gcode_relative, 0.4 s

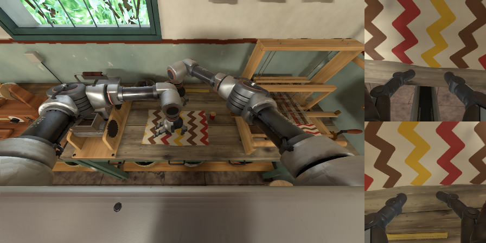R 647 29 974, 0 1 -100, 0 100 1, 48, tips 0 -40 145, 23 103 129, 0 26 147, -23 102 129. L 435 42 979, 0 0 -100, 0 -100 0, 48, tips 0 41 145, 23 -103 129, 0 -24 147, -23 -103 129. Base. Head 0 56. Camera 121 1 1557, 56 0 -83, 0 -100 0

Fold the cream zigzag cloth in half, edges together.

T1 G91 G1 X-5.5 Y12.0 Z-55.7 A-0.1 B0.1 C0.0 S28.8
T1 M100 (thumb) 0.0 8.5 -0.4
T1 M100 (middle) 0.0 -5.7 -0.5
T2 G91 G1 X-5.0 Y2.8 Z-60.2 A0.0 B0.0 C0.0 S29.1
T2 M100 (thumb) 0.0 -8.7 -0.4
T2 M100 (middle) 0.0 3.6 -1.0
